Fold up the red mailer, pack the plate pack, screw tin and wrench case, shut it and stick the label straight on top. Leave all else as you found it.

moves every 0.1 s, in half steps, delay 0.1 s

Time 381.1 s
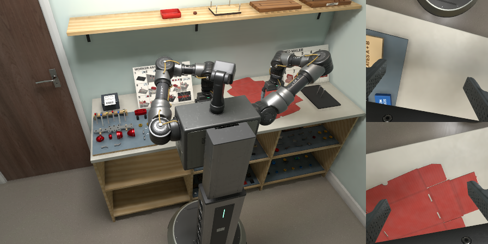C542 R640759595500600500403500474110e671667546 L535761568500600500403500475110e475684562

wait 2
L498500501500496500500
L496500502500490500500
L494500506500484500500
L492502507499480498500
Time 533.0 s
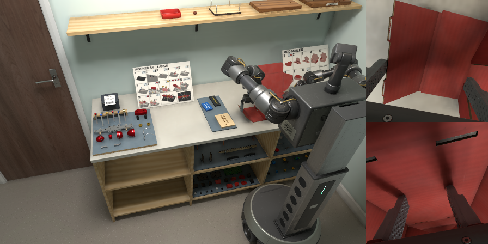C542 R675809630444582486525500403055e769723631 L615798614503600501597497524110e568697588

L481522499
L480520497
L480518497
L486510499500500496500
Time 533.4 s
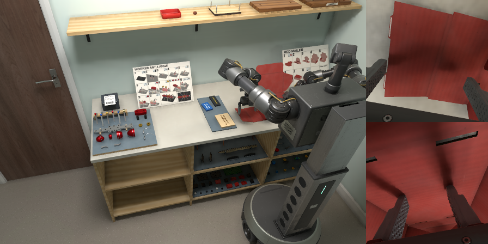C542 R675809630444582486525500403055e769723631 L612801613504600501597496524110e564700586

L492504502501500490500e478500485
L495502503505500484500
L493500504505500479500
L490498503506500474500
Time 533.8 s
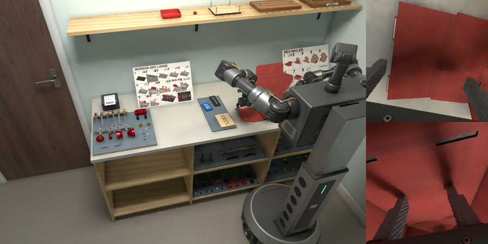C542 R675809630444582486525500403055e769723631 L611801612512599503596487524110e560700583

L490496503507500471500
L489498501506500469500
L492496502507500471500
L495498503505500481500
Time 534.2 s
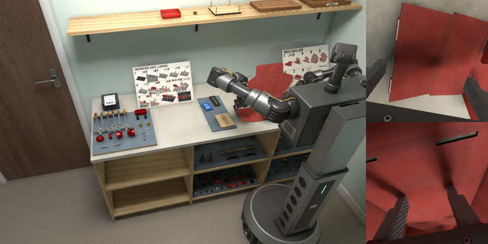C542 R675809630444582486525500403055e769723631 L609800612534594508591465523110e545705569

L496500502
hold
hold
hold
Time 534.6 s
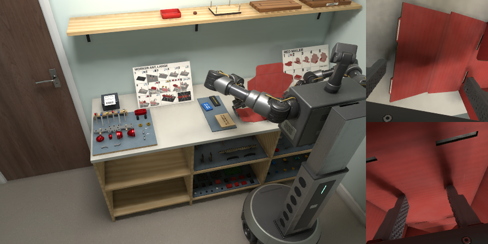C542 R675809630444582486525500403055e769723631 L608799612537592509590462522110e543706568

hold
L498506505
L498506508
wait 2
L496504505501500490500
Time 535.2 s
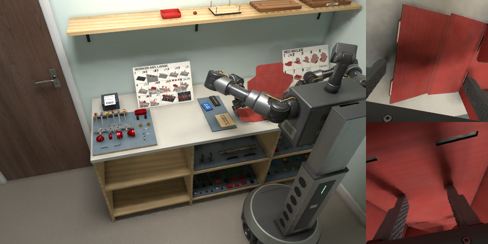C542 R675809630444582486525500403055e769723631 L608800612537592509590462522110e544706568

L493502504505500479500
L490502503506500474500
L492500502506500474500
L495500503506500474500
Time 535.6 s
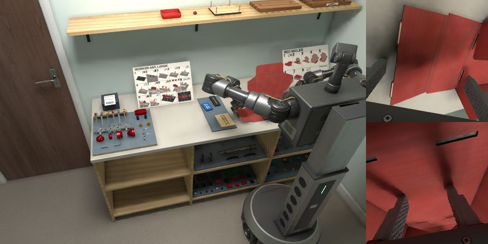C542 R675809630444582486525500403055e769723631 L607799612550586512583449521110e538711560

L496498502506500474500
L496498505506498474500
L496500505506498474500
L499500503506500474500
